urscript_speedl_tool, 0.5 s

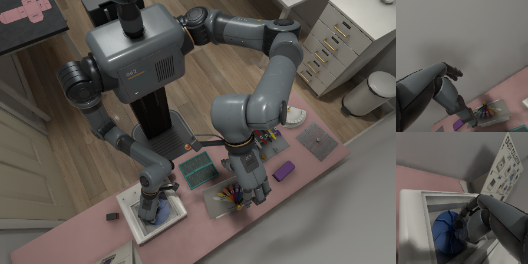R -151 985 49, 0 100 0, -27 0 -96, 10, tips 14 27 123, 25 62 124, 6 45 63, -14 43 56. L 119 581 103, 0 100 0, -54 0 84, 96, tips 17 13 122, 29 -106 123, 6 -107 125, -18 -107 121. Base. Camera 1043, 3 92 38, 100 -3 0

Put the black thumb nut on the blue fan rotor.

speedl(in_tool([0.000, 0.000, 0.000, 0.00, 0.01, 0.58]), a=5) # right
rq_move(255) # right
set_thumb([0.000, 0.000, 0.000]) # right
set_index([0.000, 0.000, 0.000]) # right
set_middle([0.000, 0.000, 0.000]) # right
set_ring([0.000, 0.000, 0.000]) # right
speedl(in_tool([0.000, 0.000, 0.000, 0.00, 0.00, 0.00]), a=5) # left
rq_move(0) # left
set_thumb([0.000, 0.000, 0.000]) # left
set_index([0.000, 0.000, 0.000]) # left
set_middle([0.000, 0.000, 0.000]) # left
set_ring([0.000, 0.000, 0.000]) # left
set_base([0.000, 0.000, 0.000])
